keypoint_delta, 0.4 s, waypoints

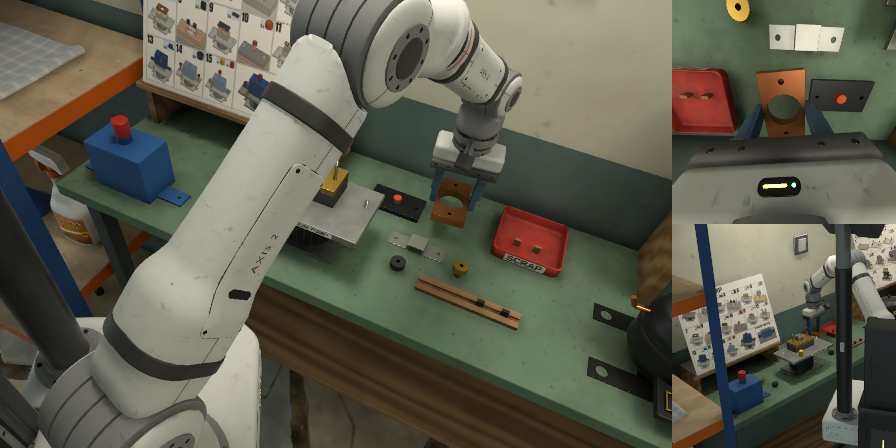R 256 586 635, 0 100 0, -95 0 31, 58. Base. Camera 648, 5 72 69, 100 -8 0

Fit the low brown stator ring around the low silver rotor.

R420417489493500532506500465 B500500501
